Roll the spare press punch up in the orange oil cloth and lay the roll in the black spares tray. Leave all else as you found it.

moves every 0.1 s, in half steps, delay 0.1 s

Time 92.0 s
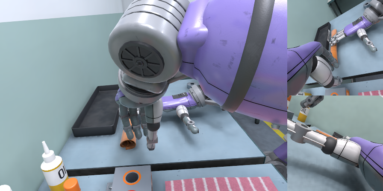C524 R506578363455589490411455507096t623503532i526641599m505651604r483646596e569526437 L499552324500600500533500405024t515472625i521434625m504434625r487433622e573510279

R500484502
R504478501
R502482500
hold
hold
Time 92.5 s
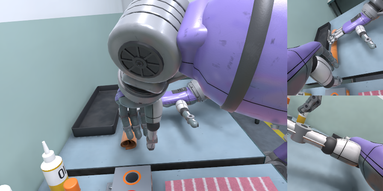C524 R506574363456589490410457507096t623503532i526639601m504648607r483645597e569525438 L499552324500600500532500405024t515472625i521434625m504434625r487433622e573510279

hold
hold
hold
hold
R500498500
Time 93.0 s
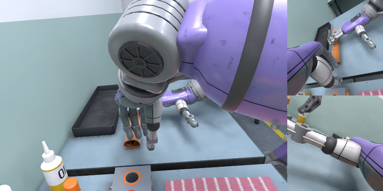C524 R506574363456589490410457507096t623503532i526639601m504648607r483645597e568525438 L499552324500600500533500405024t515472625i521434625m504434625r487433622e573510279

R500484500502498498500e491486504
R498468500503498493500e483476506
R496458501505498487500e480470504
R494456499506498480500e478468501
R491452498507498478500e474460495
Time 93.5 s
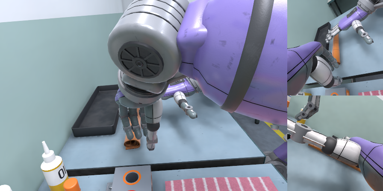C524 R505568363462592491407463505096t623503532i526639601m504648607r483645597e566521439 L499552324500600500533500405024t515472625i521434625m504434625r487433622e573510279

R491456496509498476500
R490456494509496476500
R493460495509496476500
R491462496507498478500
R493468497506498482500
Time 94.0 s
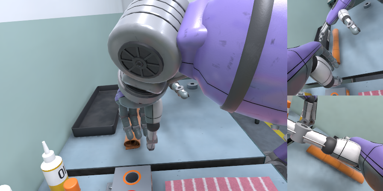C524 R504557362483599498401483500096t623503532i526639601m504648607r483645597e560511437 L499552324500600500533500405024t515472625i521434625m504434625r487433622e573510279

R498482498504498491500
hold
R500500500
hold
Rt500500501
Rt497494516i499496505m500498502
Rt481485546i498487512m500488509r501494506
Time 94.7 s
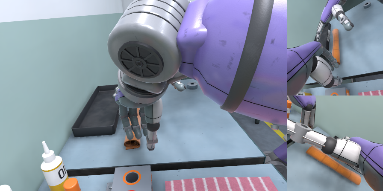C524 R504553362489599500401489499096t622503537i526639602m504648608r483645597e558508435 L499552324500600500533500405024t515472625i521434625m504434625r487433622e573510279

Rt455480566i496477517m500477514r502484514
Rt427485565i496476515m500466514r504477518
Rt414499545i497481511m499474510r504472516
Rt438505521i499488506m499482504r503478510
Rt468506506r501486505
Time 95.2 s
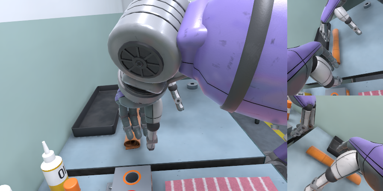C524 R504553362489599500401489499096t535483621i521610622m504612625r487616618e558508435 L499552324500600500533500405024t515472625i521434625m504434625r487433622e573510279

Rt489503501
hold
L503500497 B501499500
L509500496 B504498500
L513500493 B507497500
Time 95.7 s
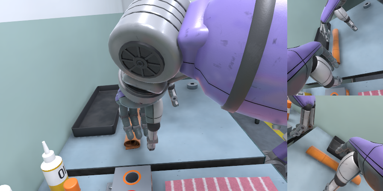C524 R503553362489599500401489499096t515488623i521606624m504606625r487607621e557508435 L499552324500600500533500405024t515472625i521434625m504434625r487433622e573511279

R498500500500500498500 L515500493 B509496500
L520502489 B511495500
L526500488 B512494500
L526500488 B513493500
L526500488 B514493500
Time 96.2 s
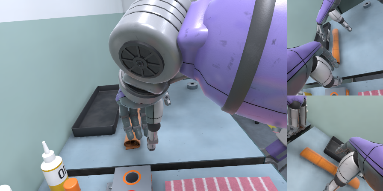C524 R498553365490599500401490499096t515488623i521606624m504606625r487607621e553508437 L499552324500600500533500405024t515472625i521434625m504434625r487433622e573511277

L526500488 B513494500
L524500487 B512494500
L522500487 B510495500
L517500492e513492485 B508496500
L511500495 B506497500
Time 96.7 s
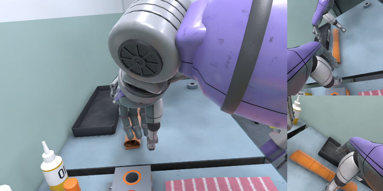C524 R492553368490599500401490499096t515488623i521606624m504606625r487607621e546508441 L499552324500600500533500405024t515472625i521434625m504434625r487433622e572511275

hold
R500500500
hold
L502500500
hold
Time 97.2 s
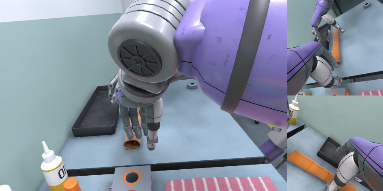C524 R491553369490599500401490499096t515488623i521606624m504606625r487607621e545508441 L499552324500600500533500405024t515472625i521434625m504434625r487433622e572510275

hold
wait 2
R500502500t500505501i500495501m500494500r500494500
R498506500t500510501i500489501m500489500r500488500
R498510500t500512501i500488501m500488500r500488500
R498514500t500513500i500488500m500488500r500488500
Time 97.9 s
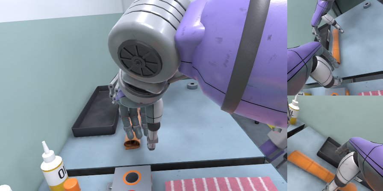C524 R490554369490599500401490499087t515496624i521597626m504598625r488598621e545508441 L499552324500600500533500405024t515472625i521434625m504434625r487433622e572510275

R498518498t500512500i500489500m500488500r500487500
R498520498t500512500i500489500m500488500r500488500
R498522500t500503500i500499500m500499500r500495500
R498524500t500509500i500497500m500499500r500496500
R498526500t500503500i500496500m500495500r500497500
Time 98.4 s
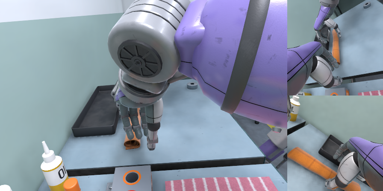C524 R490558369490599500401490499058t515511624i521583626m504584625r488582621e546510441 L499552324500600500533500405024t515472625i521434625m504434625r487433622e572510275

R500526500t500504500i500496500m500495500
R500524500t500499500i500500499m500499500
R500522500t500508499i500496499m500499499
R500518500t499500500i500498500m500498500
R500514500t500505499i500496500m500497499
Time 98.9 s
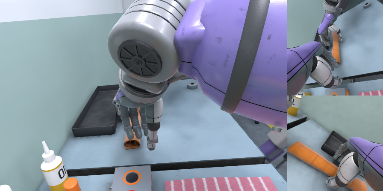C524 R490565369490599500401490499050t515516624i521580625m504581625r488580621e547513440 L499552324500600500533500405024t515472625i521434625m504434625r487433622e572510275

R500510500t500497500i500501500m500499500
Ri500501500
R500502500
hold
hold
R500502500500500498500t500505500i500495500m500495500r500495500
